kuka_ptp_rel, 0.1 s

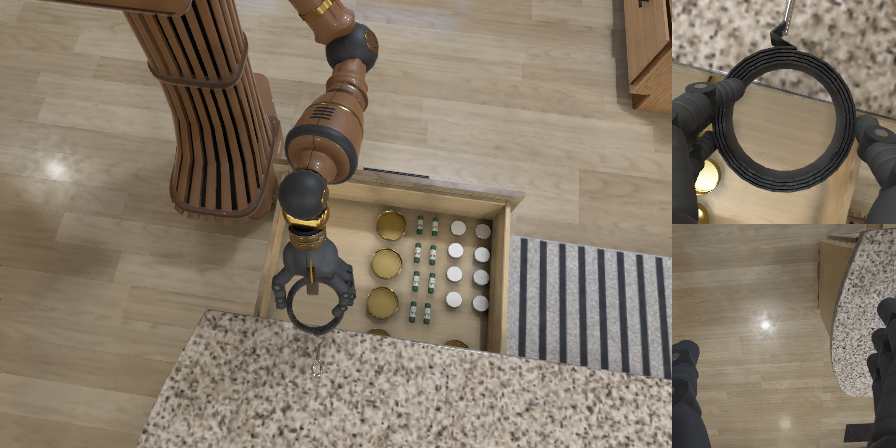R joints 112 -20 3 8 -114 -68, 675 8 678, 0 0 -100, 0 100 0, 126, tips 0 -75 145, 23 74 147, 0 74 147, -23 74 147. L joints 6 39 103 28 -77 108, 582 462 248, 50 13 -86, 19 -98 -4, 105, tips 0 62 145, 23 -36 146, 0 -60 146, -23 -57 146. Torso joints 871. Camera 753 524 1134, -34 -5 -94, -15 99 0

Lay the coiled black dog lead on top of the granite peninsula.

L: PTP_REL {A1 4.03, A2 -2.24, A3 -4.79, A4 -1.59, A5 0.51, A6 -2.77}
L: GRIP(89.6)
